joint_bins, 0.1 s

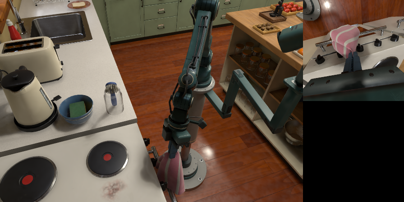R joints -53 29 103 2 32 50, 319 404 967, 19 20 -96, -5 98 19, 3. Camera 524 800 1646, -23 -69 -69, -95 32 0

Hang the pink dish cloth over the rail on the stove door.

127 133 130 133 118 127 13
